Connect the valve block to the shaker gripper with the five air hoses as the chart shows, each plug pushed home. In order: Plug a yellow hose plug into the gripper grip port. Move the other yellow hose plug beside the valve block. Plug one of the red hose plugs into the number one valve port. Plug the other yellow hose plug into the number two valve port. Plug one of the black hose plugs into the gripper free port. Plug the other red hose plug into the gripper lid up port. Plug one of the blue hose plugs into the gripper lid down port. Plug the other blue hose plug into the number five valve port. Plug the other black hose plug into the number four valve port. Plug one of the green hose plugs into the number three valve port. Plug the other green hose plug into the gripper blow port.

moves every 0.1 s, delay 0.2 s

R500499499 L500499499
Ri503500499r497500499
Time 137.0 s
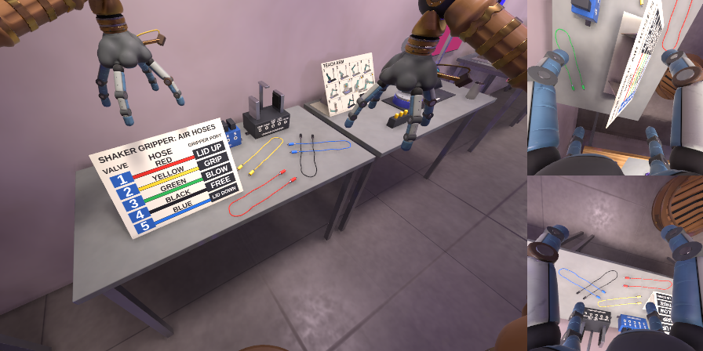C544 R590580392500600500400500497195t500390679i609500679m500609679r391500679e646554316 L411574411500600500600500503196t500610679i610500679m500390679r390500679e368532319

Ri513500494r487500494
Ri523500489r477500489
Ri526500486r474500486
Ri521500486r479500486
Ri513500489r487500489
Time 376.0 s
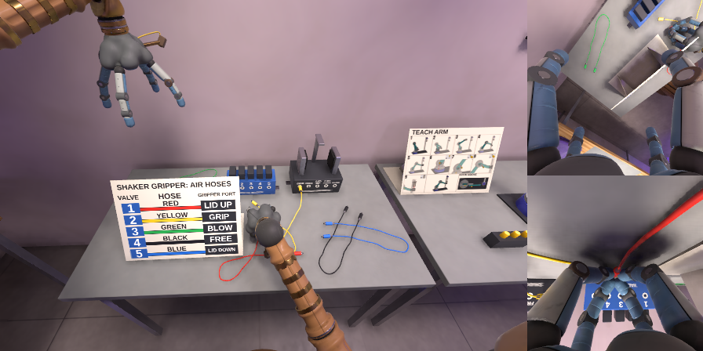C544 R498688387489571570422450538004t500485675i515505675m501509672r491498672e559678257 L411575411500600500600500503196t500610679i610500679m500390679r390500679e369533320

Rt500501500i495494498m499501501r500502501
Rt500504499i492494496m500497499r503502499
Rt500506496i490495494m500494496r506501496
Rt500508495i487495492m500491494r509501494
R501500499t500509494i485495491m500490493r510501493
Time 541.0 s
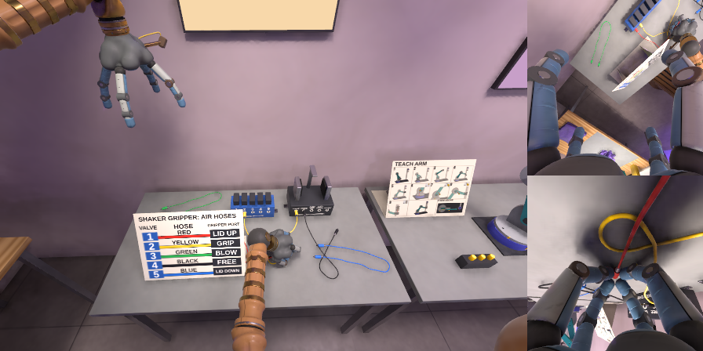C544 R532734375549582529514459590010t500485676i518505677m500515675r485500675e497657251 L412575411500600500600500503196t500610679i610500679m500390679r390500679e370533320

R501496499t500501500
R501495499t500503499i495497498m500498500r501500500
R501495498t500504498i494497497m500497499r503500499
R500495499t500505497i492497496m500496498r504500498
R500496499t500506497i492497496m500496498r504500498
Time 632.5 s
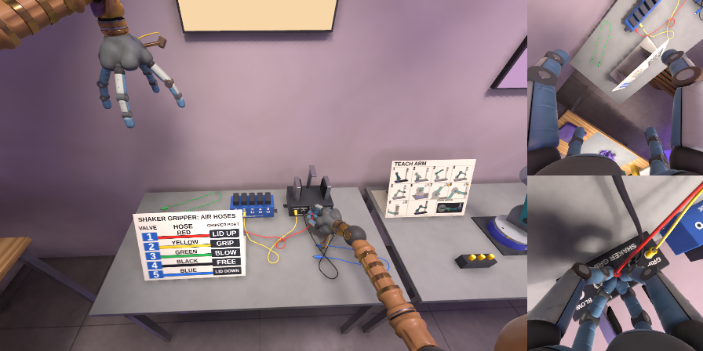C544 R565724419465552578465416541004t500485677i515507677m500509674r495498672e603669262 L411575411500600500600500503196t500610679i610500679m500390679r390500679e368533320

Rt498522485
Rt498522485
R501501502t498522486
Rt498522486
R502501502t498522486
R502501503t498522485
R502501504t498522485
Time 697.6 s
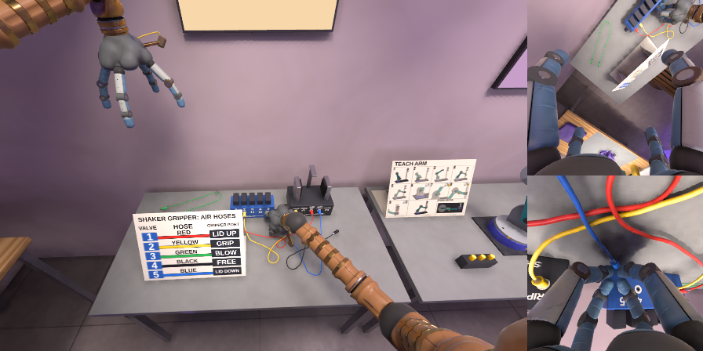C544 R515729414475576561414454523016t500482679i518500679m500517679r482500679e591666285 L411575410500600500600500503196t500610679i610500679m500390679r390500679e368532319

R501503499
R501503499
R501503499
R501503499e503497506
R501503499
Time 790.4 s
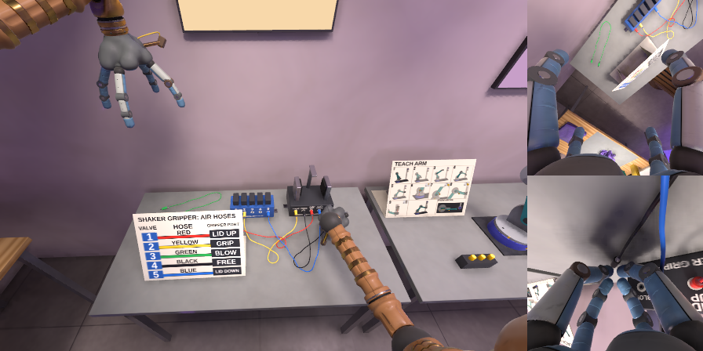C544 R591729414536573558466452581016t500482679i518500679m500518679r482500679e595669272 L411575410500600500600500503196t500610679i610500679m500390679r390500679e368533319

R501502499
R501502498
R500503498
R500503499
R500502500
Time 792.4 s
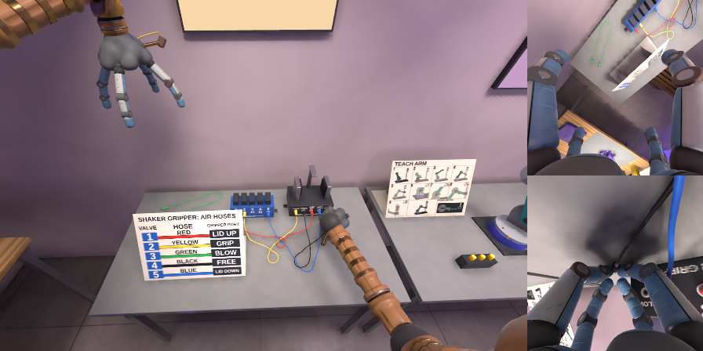C544 R593732414537573557469452582016t500482679i518500679m500518679r482500679e595669274 L411575411500600500600500503196t500610679i610500679m500390679r390500679e368533319

R514500498499505500500
R514500499500505500500i500497501
R514500499500505500500
R513500498500505500500
R514500498500505500500
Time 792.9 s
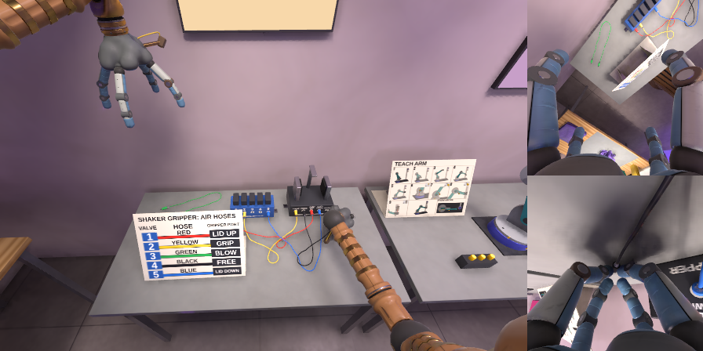C544 R601732414542574553478452585016t500482679i518500679m500518679r482500679e595668275 L411575411500600500600500503196t500610679i610500679m500390679r390500679e368533319

R514500498500505500500
R513500499500505500500i500498500
R513500498500506500500
R514500498500506500500
R513500498500505500500i500498499
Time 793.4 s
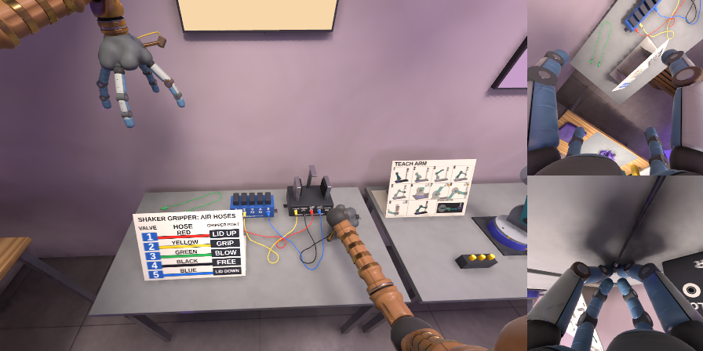C544 R608732414547574548486452587016t500482679i518500679m500518679r482500679e596668277 L411575411500600500600500503196t500610679i610500679m500390679r390500679e368533319

R514500498500505500500
R514500498499505500500
R514500498499505500500
R514500498500505500500
R513500498500505500500
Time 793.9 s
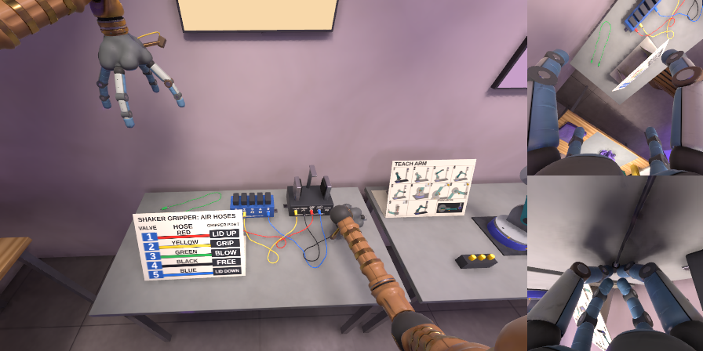C544 R615732413552575542495453588016t500482679i518500678m500518679r482500679e597666280 L411575410500600500600500503196t500610679i610500679m500390679r390500679e368533319

R513500498500505501500
R513500498500505501500
R513500498500505500500
R513500498500505500500t500501500i500498501
R514500497500505500500
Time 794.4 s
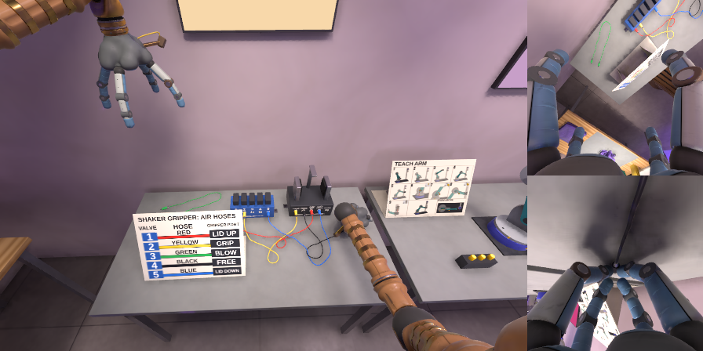C544 R622732412555575537504453588016t500482679i518500678m500518679r482500679e598665282 L411575410500600500600500503196t500610679i610500679m500390679r390500679e368533319

R514500497500505500500
R514500497500505500500
R513500498500505500500t500500499
R510500498499504500500
R506500498
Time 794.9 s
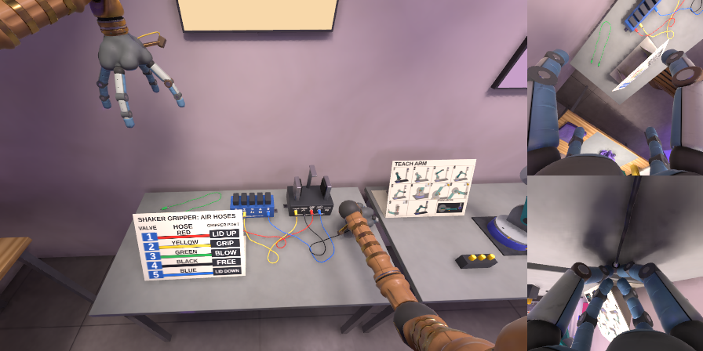C544 R630732411558575531513453587016t500483679i518500679m500518679r482500679e599664285 L411575410500600500600500503196t500610679i610500679m500390679r390500679e368533319

R503500498500501500500
hold
hold
hold
R500500500500498500500t500500501i500498499
R499500501500495500500
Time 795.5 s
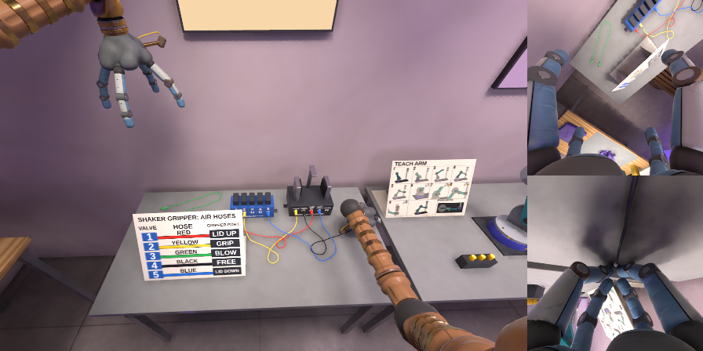C544 R632732410559576529516454587016t500482678i518500679m500518679r482500679e600663286 L411575410500600500600500503196t500610679i610500679m500390679r390500679e368533319

R498500501500493500500
R497500502500491500500
R497500502500489501500
R496500501500489501500i499498500
R496500501500489501500t500499500
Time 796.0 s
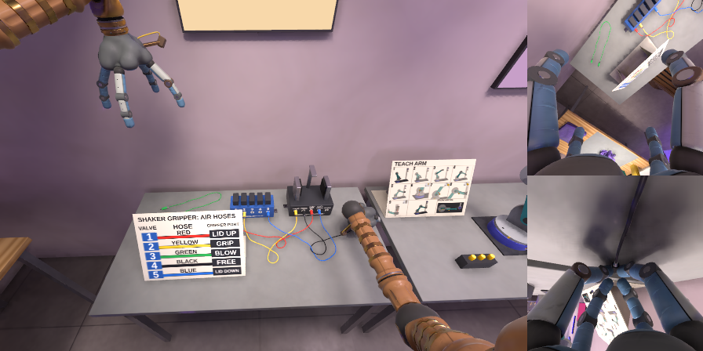C544 R631732411556576534507454589016t500482679i518500678m500518679r482500679e600664283 L411575410500600500600500503196t500610679i610500679m500390679r390500679e368533319

R496500501500489501500
R496500502500489501500
R496500502500489500500
R496500501500489500500i500499500
R495500501500490501500
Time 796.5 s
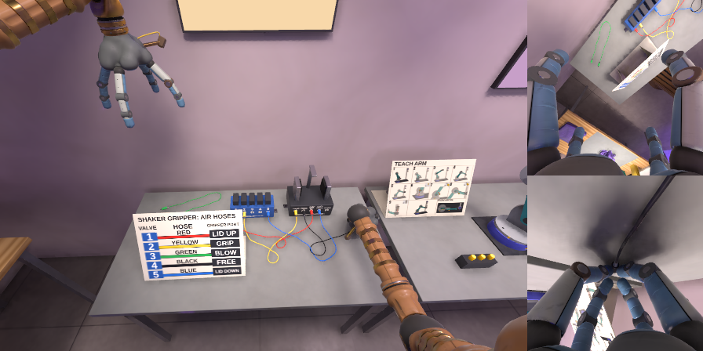C544 R628732413545577545487455589017t500482679i518499679m500518679r482500679e601666277 L411575411500600500600500503196t500610679i610500679m500390679r390500679e368533319

R495500501500490501500
R495500501500489501500
R495500501499489501500
R495500501499489501500t500501499
R495500501499489501500t500501500i500499501
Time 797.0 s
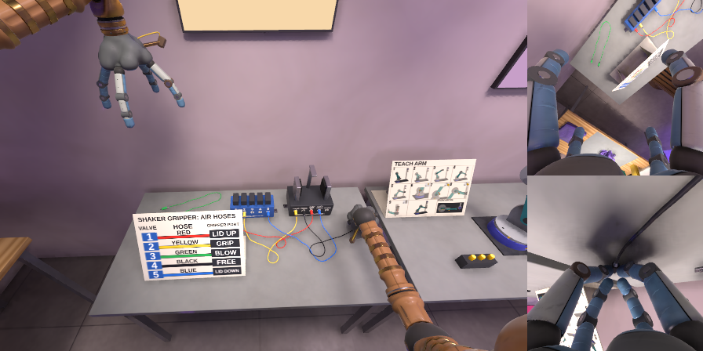C544 R625732414536577552472456585017t500482679i518500679m500518679r482500679e603666273 L411575411500600500600500503196t500610679i610500679m500390679r390500679e368533319

R495500500500490501500
R494500499500490501500
R495499499499489500500
R494500498499489500500t500499500
R494500498499490501500i499498499
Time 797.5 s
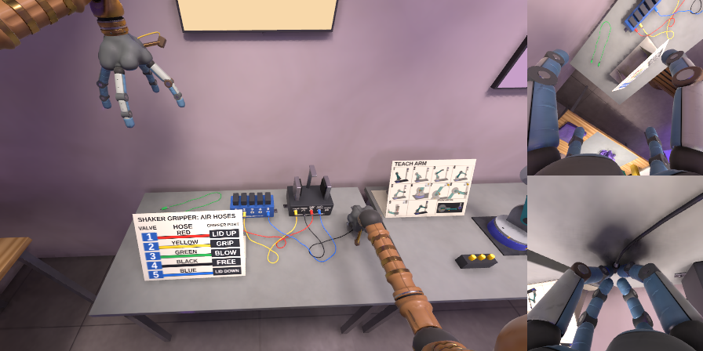C544 R622732415524578557456456578015t500483679i518501680m500518679r482500679e606665271 L411575411500600500600500503196t500610679i610500679m500390679r390500679e368533319

R492500498499489501500
R493499497499489501500
R493499497499489501500
R492500497499490501500
R492500497499490501500
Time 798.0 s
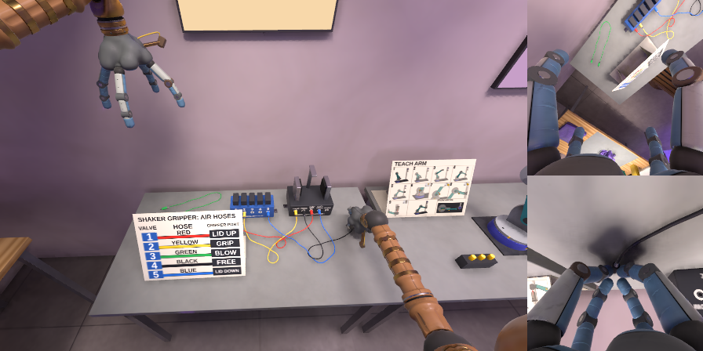C544 R618732415512580559441458569017t500482679i517500679m500518679r482500679e611663269 L411575411500600500600500503196t500610679i610500679m500390679r390500679e368533319

R492499497499489501500
R493500497499491500500
R496500498500494500500
R497500498500497501500
Rt500501500i501497499
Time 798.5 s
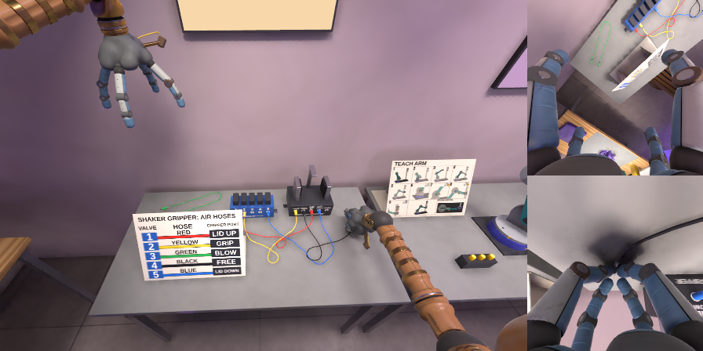C544 R613732414500581559428459556017t500482679i517500679m500518679r482500679e617660268 L411575411500600500600500503196t500610679i610500679m500390679r390500679e368533319

hold
Ri501497500
hold
R500499502
R501500504500502500500
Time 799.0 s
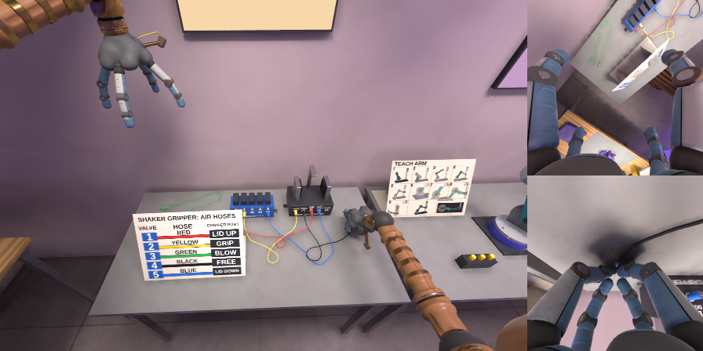C544 R612732413499581559428459555016t500482679i518500678m500518679r482500679e618660268 L411575411500600500600500503196t500610679i610500679m500390679r390500679e368533319

R502500507500504500500
R502500510500504500500
R502500512500505500500i499498501
R502500511500505500500
R503500511500505500500
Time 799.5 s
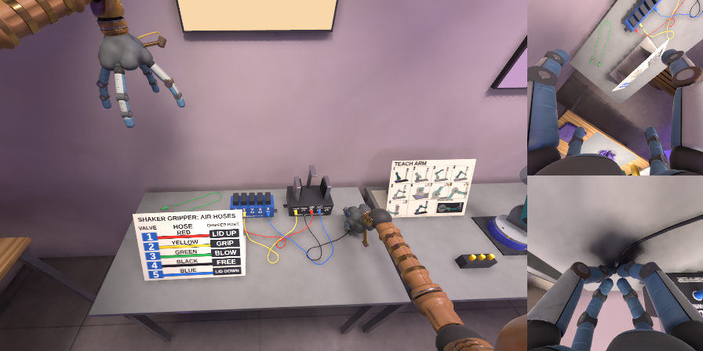C544 R613732417501581559430459558016t500482679i518500678m500518679r482500679e617659272 L411575411500600500600500503196t500610679i610500679m500390679r390500679e368533319

R503499511500505499500
R503500512500505499500
R502500511500505500500
R502499511500505500500
R502500511500505500500i500498499
